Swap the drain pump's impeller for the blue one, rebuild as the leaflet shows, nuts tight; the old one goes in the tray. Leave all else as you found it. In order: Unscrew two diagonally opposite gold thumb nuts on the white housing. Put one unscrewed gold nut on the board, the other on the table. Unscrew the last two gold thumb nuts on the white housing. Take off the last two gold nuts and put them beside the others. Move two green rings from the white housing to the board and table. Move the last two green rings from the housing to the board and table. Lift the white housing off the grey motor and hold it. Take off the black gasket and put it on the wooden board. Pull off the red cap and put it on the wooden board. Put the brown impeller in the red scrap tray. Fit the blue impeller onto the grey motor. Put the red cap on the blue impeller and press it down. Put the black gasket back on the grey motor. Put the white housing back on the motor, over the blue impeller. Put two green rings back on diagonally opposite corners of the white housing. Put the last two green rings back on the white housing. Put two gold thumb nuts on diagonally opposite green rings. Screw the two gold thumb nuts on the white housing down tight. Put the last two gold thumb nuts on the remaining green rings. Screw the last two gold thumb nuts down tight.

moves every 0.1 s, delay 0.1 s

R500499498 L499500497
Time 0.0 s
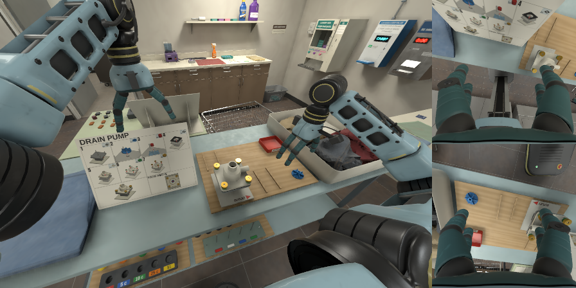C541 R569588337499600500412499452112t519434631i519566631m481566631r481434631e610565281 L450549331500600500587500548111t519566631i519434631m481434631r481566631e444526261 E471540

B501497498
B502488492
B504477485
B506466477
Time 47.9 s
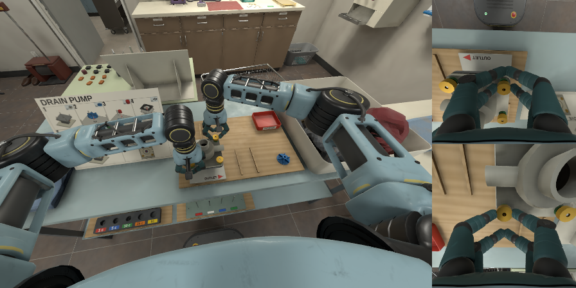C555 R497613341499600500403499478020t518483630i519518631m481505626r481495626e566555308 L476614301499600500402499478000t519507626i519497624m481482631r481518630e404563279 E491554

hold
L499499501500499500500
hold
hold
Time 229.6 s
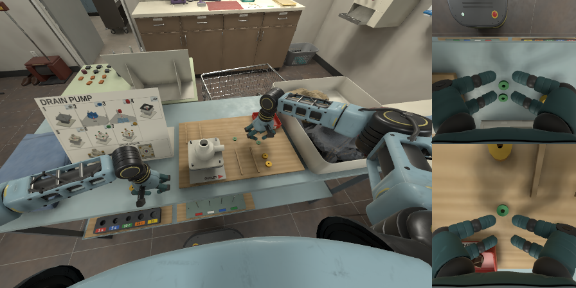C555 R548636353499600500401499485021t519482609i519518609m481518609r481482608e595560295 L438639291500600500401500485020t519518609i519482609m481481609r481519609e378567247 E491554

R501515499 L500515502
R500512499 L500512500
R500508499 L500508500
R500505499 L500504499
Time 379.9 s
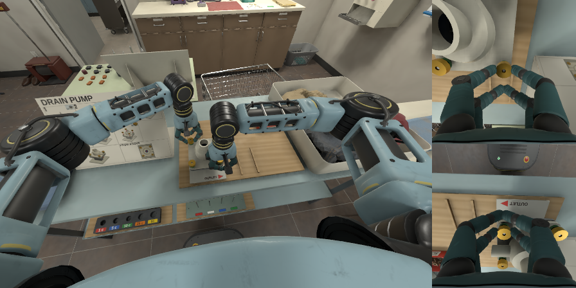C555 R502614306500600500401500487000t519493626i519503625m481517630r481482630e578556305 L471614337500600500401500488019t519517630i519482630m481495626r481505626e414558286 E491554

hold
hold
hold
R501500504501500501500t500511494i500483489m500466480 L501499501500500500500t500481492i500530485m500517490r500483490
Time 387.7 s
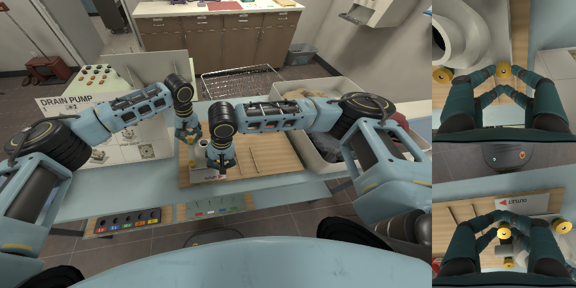C555 R502614306500600500400500496000t519492626i519502624m481518631r481482630e577556305 L471614337501600500400501496019t519517630i519481631m481495626r481505626e414559285 E491554

R500499500m500465479 L500497502501498501500t500479491i500532483m500518489r500482489
R500499501500499500500t500505498i500491495m500472486r500528486 L501497503t500492497i500513495m500507496r500493496
Rt500494503i500507503m500490496r500510496 Lt500501500i500499500m500499500r500501500
R501499501500495500500t500485505i500521506m500505500r500495500 L500497502500495500500t500502500i500497500m500497500r500503500e503496502
R504499502500475500500t500485504i500522506m500507500r500493500 L496498500500474500500t500504500i500495500m500496500r500504500e498496500
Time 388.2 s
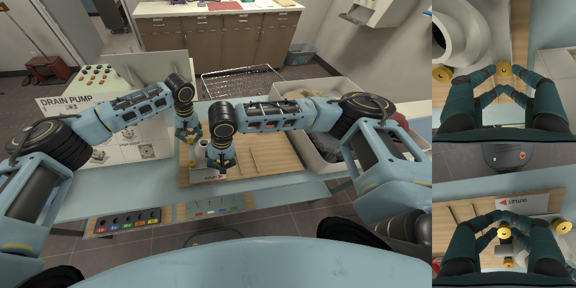C555 R502614306500600500400500495000t519490627i519503625m481518631r481482631e578556305 L471614337500600500400500495022t519519631i519481631m481493627r481506626e415559286 E491554

R508500503500451500500m500508500r500493500 L493499497500451500500t499506500i500493500m500488502r500512502
R510500503500434500500m500505501r500495501 L490500494500433500500t499506500i500496500m500487503r500514504
R510499504500427500500m500502500r500498500e510495497 L490500491500427500500t499502500m500488503r500513504
R508499507500426500500e507493498 L492500489500425500500m500492502r500509502
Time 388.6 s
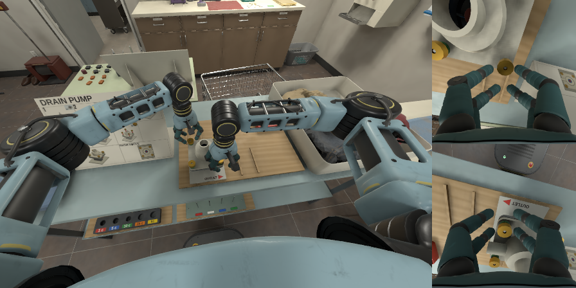C555 R504614307499600500413499451031t519476631i519524631m481526631r481475631e580555304 L469614337500600500413500451034t519525631i519475631m481484628r481515628e413559285 E491554

R506499509500425500500m500499500r500501500e504492499 L494500488500425499500t500499500r500505501
R503499511501425500500 L497500488501425500500m500497501r500503501
R501499510501429500500 L498500488500429500500m500498501
R500499507501450500500 L500500491500450500500
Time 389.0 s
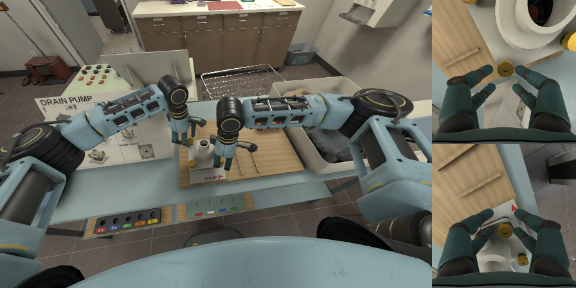C555 R506614310499600499483499401033t519476631i519525631m481525631r481475631e582553303 L467614333500600501484501401034t518525631i519475631m481477630r481524631e410561283 E491554

R500500503500474500500
L500499498500492500500
L500499499500498500500
hold
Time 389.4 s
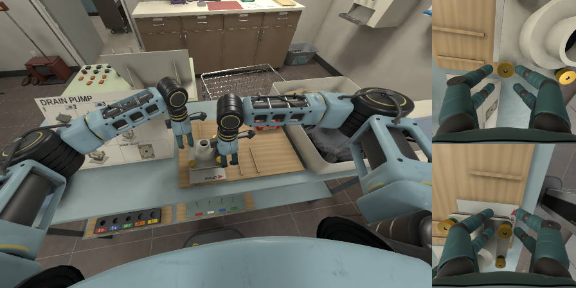C555 R506614313500600499527499404033t519476631i519525631m481525631r481475631e582553303 L468614331499600501527501404034t518525631i519475631m481475631r481525631e409563282 E491554

hold
R500499498t500506500i500495500m500494500r500506500 L499500497500501500500t500495500i500506500m500506500r500494500
R500498497501501499500t500512500i500489500m500488500r500512500 L499500496500502499500t500489500i500512500m500512500r500488500
Rt500512500i500489500m500488500r500512500 Lt500489500i500512500m500512500r500488500
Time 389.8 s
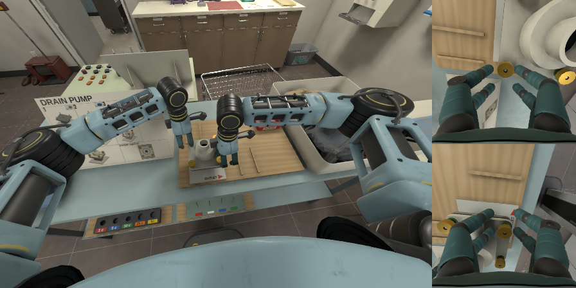C555 R506614312500600499527499404028t519479631i519523631m481523631r481478631e582553303 L467614331499600501527501404029t518523631i519477631m481478631r481522631e409563282 E491554

R500499498t499500500i500497500m500497500r500502500 Lt500496500i500503500m500502500r500499500
R500500499500500500500t500499499i500499499m500495497r500505497 Lt500498498i500506497m500503498r500497498
R500500498500504500500t500502498i500495497m500489495r500511495 L500500499500504500500t500494496i500513494m500507495r500492495
R500500495500525500500t500507496i500489495m500484493r500516493 L500500503500525500500t500492496i500516493m500512494r500487494e503494503
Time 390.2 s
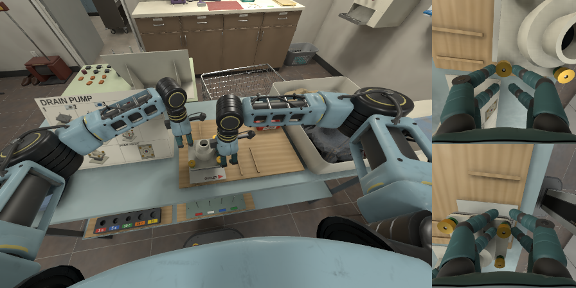C555 R506614312500600500526500403016t519484631i519516630m481519631r481480631e581553303 L467614331500600501526500403022t518519631i519481631m481485630r481515630e408563282 E491554

R500499490500548500500t500506497 L500499507500549500500m500509496r500490496
R498499488500566500500i500494497 L501499509500566500500t500490497i500517494m500507497r500493497
R496499488500573501500t500501500i500498499e496502501 L503498509500573500500t500489497m500505499
R494500489500575501500 L506499509501575500500
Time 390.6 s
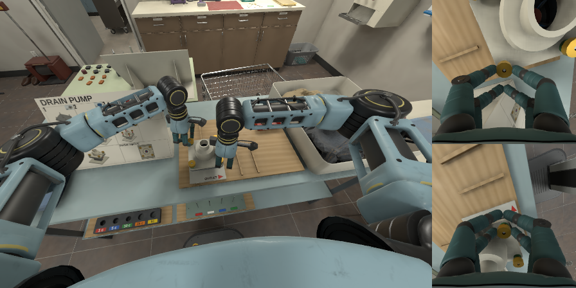C555 R506614309500600500471500404000t519490627i519506626m481519631r481481631e582554303 L467614333500600500471500404021t518519630i519482631m481493626r481506627e409562282 E491554

R493499491500575500500 L508499508501575500500e511492506
R491499493500575500500 L509499506501575500500
R491499495500571500500 L510499503500571500500
R493500497500551500500 L507499502500551500500
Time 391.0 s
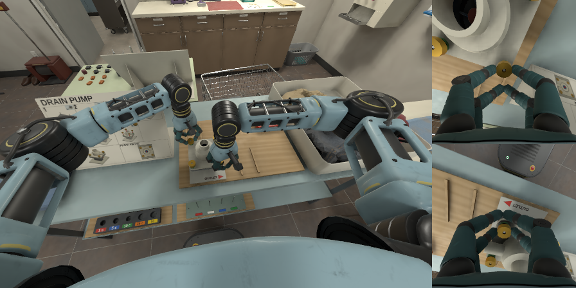C555 R503614306500600500407500462000t519491628i519506626m481519631r481482630e580555304 L470614336501600500407501463021t519518630i519481631m481494627r481506627e413559285 E491554

hold
Rr500514495
hold
hold
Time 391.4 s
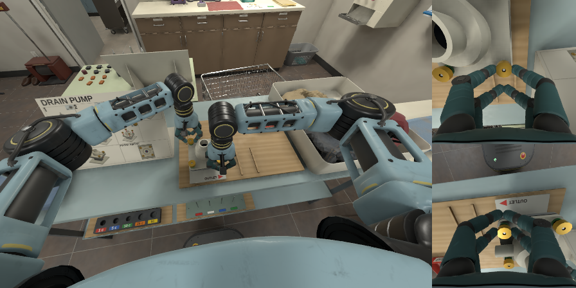C555 R502614306500600500400500495000t519491628i519506626m481519631r481482630e578556305 L471614337501600500400501495021t519518631i519481631m481494627r481506627e415559286 E491554

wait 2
R501499502501500501500t500499500i500501501m500486495r500513496 Lt500495498i500510497m500502499r500498499
Rt500494502i500508503m500493498r500506498 L501500500501501500500t500499500i500501500m500501500r500499500
R502499502t500487503i500515504m500502499r500497500 Lt500502500i500498500m500498500r500502500
R502500502501497500500t500486503i500517504m500505500r500493501 L501500499500497500500t500504500i500496500m500496500r500504500
R505500502501476500500m500505500r500493501 L497500498500476500500t499506500i500494500m500488502r500510502
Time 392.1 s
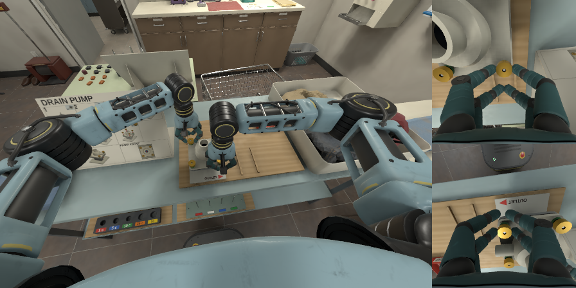C555 R502614306499600500400499495011t519485629i519512628m481521631r481481630e578556305 L471614337501600500400501495024t520520631i519480631m481493628r481507627e415559286 E491554

R508499502500452500500 L493499497500452500500t499507500m500487503r500513503e495502498
R510499503500433500500r500498500 L490499494500434500500t499503500i500498500m500488503r500512503e491503496
R509499505500427499500 L490499491500427500500t500499500m500491502r500509502e491503496
R507500507501425499500 L492499490500425500500t500498500r500506501e491505495
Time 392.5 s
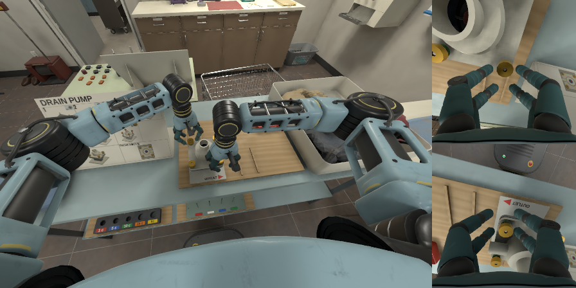C555 R504614307499600500412499452033t519475631i519524631m481525631r481475631e580555303 L469614336500600501412501453036t519527631i519474631m481481630r481519630e413559284 E491554

R506500509501425499500 L494499489500425500500e492506495
R504500510501425499500 L496499488500425500500e493508495
R501500510500429499500 L499499488500429500500m500499500e495507496
R500499507500450500500 L500500491500450499500e497505498
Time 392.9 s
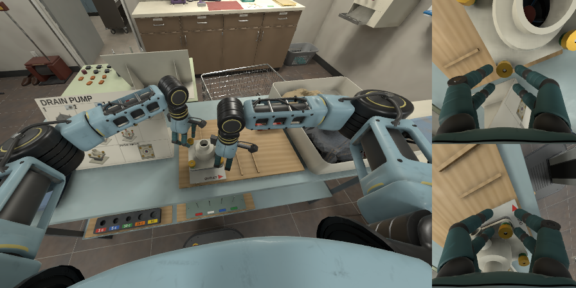C555 R507614311499600500482500402033t519475631i519524631m481525631r481475631e582554303 L468614333500600501482501402034t519525631i519475631m481476631r481524631e410561283 E491554

R500499503500474500500 L500499495500474499500
hold
hold
hold
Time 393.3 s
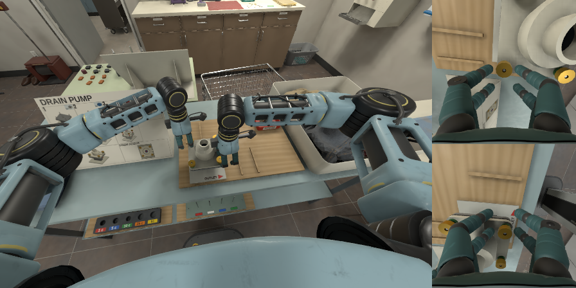C555 R506614313500600500526500403033t519475631i519524631m481525631r481475631e582553303 L468614331500600501526501403034t519525631i519475631m481475631r481524631e408562282 E491554

R499500498t500506500i500495500m500494500r500506500 L500500499500500500500t500495500i500507499m500506500r500495500
R498499497501499500500t500512500i500489500m500488500r500512500 L499501499t500489500i500513499m500512500r500489500
Rt500512500i500488500m500488500r500512500 Lt500489500i500513499
Rt500501500i500497500m500497500r500503500 L499500498t500497500i500502500m500502500r500498500
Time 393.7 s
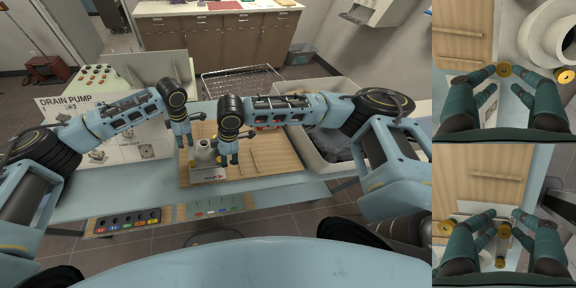C555 R506613312500600500527500404019t519483631i519518631m481520631r481480631e582553303 L468614331500600500526500403022t519519631i519481631m481482631r481518631e408562282 E491554

Rt500499498i500498498m500495497r500505497 Lt500497498i500506497m500502498r500498498
R499500498500504499500t500502497i500494496m500490495r500511495 L499500499500503501500t500494496i500513494m500507495r500493496
R499500495500523500500t500507496i500489494m500485493r500516493 L499500503500522501500t500491496i500517493m500512494r500489495
R499499491500545500500t500506498i500490496m500485494e500501500 L499500506500544500500m500509496
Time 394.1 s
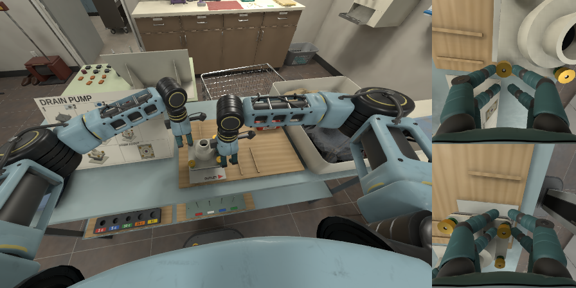C555 R506614312500600500524500403010t519486629i519512629m481519631r481481631e582553303 L467614331500600500524500403021t519519630i519481631m481488628r481512628e408562282 E491554

R498498489500561501500i500494498e500501500 L500500508500561500500t500489497i500517494m500507498r500493498
R496498488500563501500i500498500e497501501 L501500508500563500500r500496499
R496499491499546500500 L499500506500546500500
R498499495499524500500
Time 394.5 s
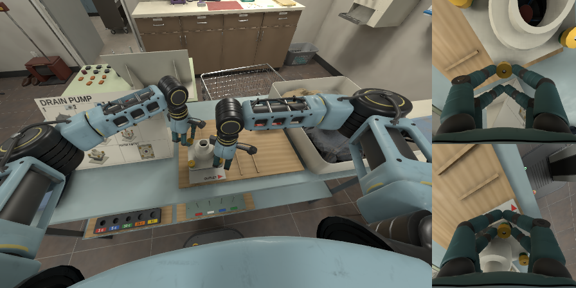C555 R506614309500600501459501409000t519490628i519505626m481519630r481481631e581553303 L467614334500600500459500409021t519519630i519481631m481494627r481507627e410561283 E491554

L499500500500509500500
R499499499500502500500
L498500499
hold
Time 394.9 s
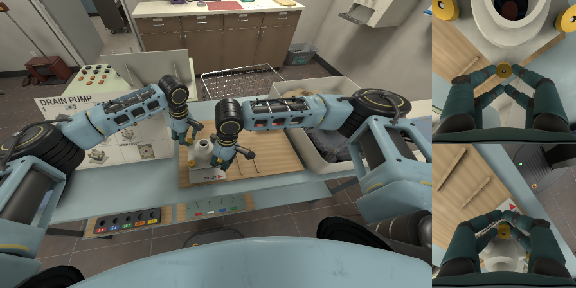C555 R505613308500600500448500415000t519490628i519505626m481519630r481481630e581553304 L468614334500600500447500415020t520518631i519481631m481494627r481507627e410560283 E491554

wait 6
Li501517494
Li501517494
Li502517494
Li502517494
Li502517494
Li502517494
Li502517494
Li502517494
Li502517494
Rt500499500i500501500m500487495r500514495 Lt499494498i501511496m500502499r500498499
Rt500494502i500507503m500493498r500507498 Lt500499500i500502500m500501500r500499500
Rt500487503i500516504m500503500r500498500 Lt500502500i500498500m500498500r500502500
Rt500485503i500519504m500507500r500493500 Lt500504500i500496500m500496500r500504500
Rm500507501r500493501 Lt500507500i500493500m500488502r500510502
